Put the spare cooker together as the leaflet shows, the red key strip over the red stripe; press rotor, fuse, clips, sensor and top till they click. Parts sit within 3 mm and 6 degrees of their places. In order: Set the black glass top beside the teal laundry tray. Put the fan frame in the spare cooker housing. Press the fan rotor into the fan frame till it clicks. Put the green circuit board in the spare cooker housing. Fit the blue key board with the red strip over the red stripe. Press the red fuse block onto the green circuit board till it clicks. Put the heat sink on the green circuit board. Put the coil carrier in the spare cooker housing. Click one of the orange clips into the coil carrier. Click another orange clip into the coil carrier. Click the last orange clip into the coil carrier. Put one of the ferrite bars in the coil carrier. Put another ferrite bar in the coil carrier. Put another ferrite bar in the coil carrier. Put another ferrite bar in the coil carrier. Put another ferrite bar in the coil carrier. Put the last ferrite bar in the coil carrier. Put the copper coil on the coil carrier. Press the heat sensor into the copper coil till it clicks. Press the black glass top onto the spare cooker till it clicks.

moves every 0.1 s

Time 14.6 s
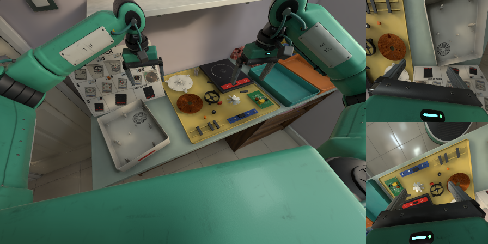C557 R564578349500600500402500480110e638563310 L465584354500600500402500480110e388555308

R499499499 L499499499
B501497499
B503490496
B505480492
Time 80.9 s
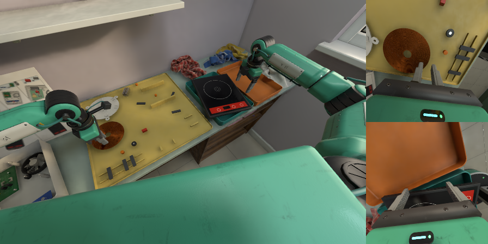C557 R588621393500600500527500404100e636572312 L420621306500600498557498418022e343566248

L556502532502504500500
L556502530502503501500
L552503527501503501500e536509560
L545505524501503500500
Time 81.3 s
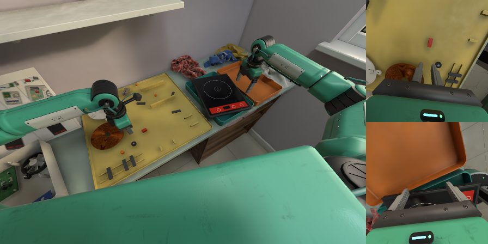C557 R588621392500600500527500404100e636572312 L443623319499600499553500415022e357572277

L535510520
L525517514
L513518507
L504515502
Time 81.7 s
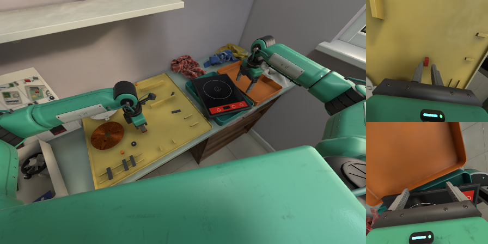C557 R588621392500600500527500404100e635572312 L452630325499600500552500415022e367576288

L500509499
hold
hold
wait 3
L498499499
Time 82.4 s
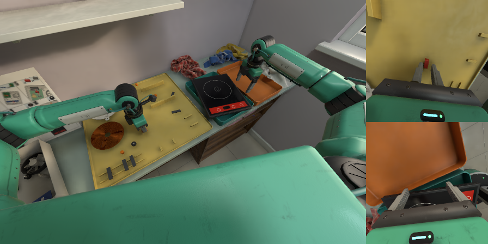C557 R588621392500600500527500404100e636572312 L452631325499600500552500415022e367578288

hold
hold
hold
L499502499
L499506500
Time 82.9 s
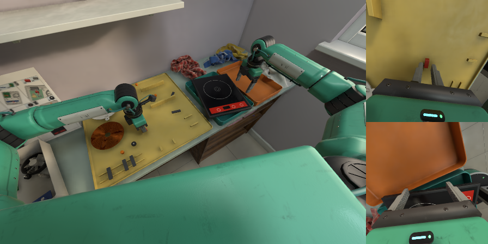C557 R588621392500600500527500404100e636572312 L452632325499600500552500415022e367578287

L499508500
L499509499
L499507499
L500504499
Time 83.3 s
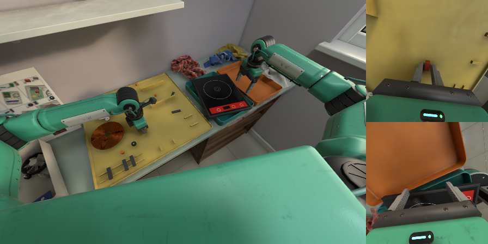C557 R588621392500600500527500404100e636572312 L451635325499600500552500415022e367580287

L500501499
hold
L499499499500500500478
hold
